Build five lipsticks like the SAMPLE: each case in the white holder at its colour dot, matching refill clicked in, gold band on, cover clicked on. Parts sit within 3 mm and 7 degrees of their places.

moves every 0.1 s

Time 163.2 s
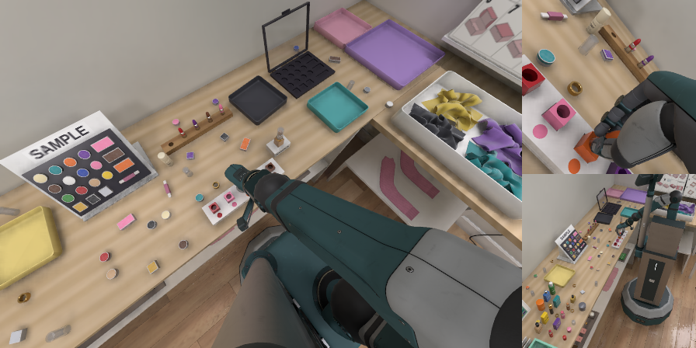C569 R483634293502600505430498572004t515537624i521553624m504560625e548525221 E552569

R500503500t499516494i500497499m501487494
Rt499519493i500495499m501486494
R500500500t499520492i500495498m501486493
hold
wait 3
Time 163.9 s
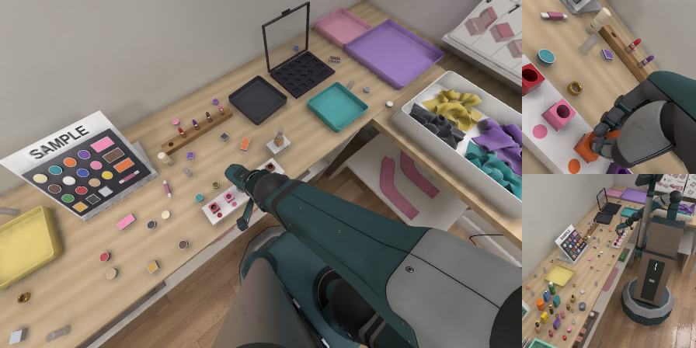C569 R483634293503600505430498572003t515538624i521553624m503560625e548525221 E552569

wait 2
Rt498516493i500498499
R500499500t498513495i499500500m501488494
hold
R501499500
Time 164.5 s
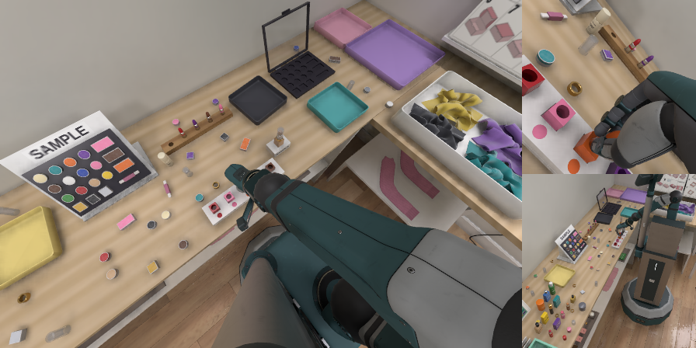C569 R483634293503600505430498572004t515538624i520554624m503560625e548525221 E552569

R501499500i500498499
R501498500
R500498500
R500498500
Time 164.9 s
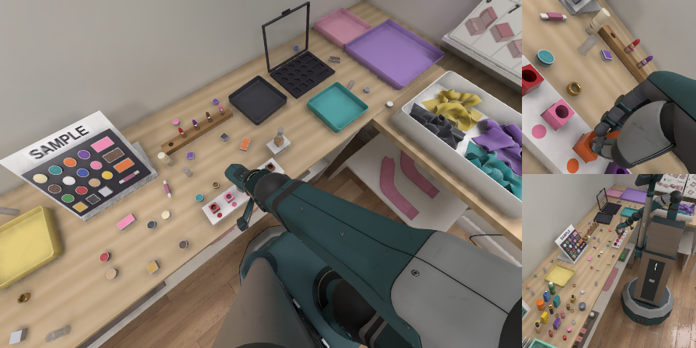C569 R483633293503600505430498572004t515538624i521554624m503560625e548525220 E552569

hold
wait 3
R501501500
hold
R500502500
